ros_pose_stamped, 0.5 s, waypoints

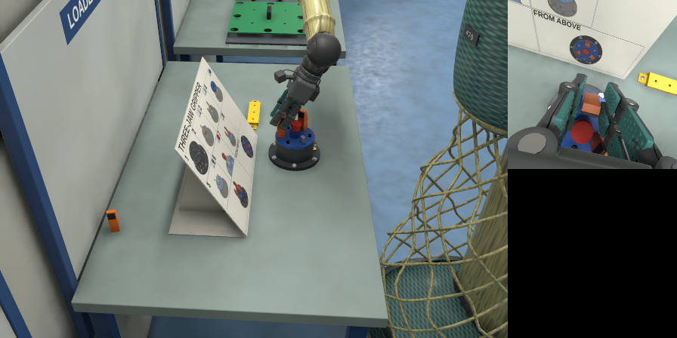R 572 -206 127, 43 -9 -90, -20 -98 0, 28. Base. Camera 821 990 944, -11 -77 -63, -99 15 0
pose: {position: {x: 0.5719, y: -0.2060, z: 0.1268}, orientation: {x: 0.969, y: -0.100, z: 0.225, w: 0.023}}
gripper: {position: 0.0281}
base: {forward: 0.0000, left: 0.0000, turn_left: 0.000}

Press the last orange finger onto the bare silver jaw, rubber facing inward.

pose: {position: {x: 0.5719, y: -0.2062, z: 0.1417}, orientation: {x: 0.969, y: -0.100, z: 0.224, w: 0.023}}
gripper: {position: 0.0302}
base: {forward: 0.0001, left: 0.0000, turn_left: 0.000}
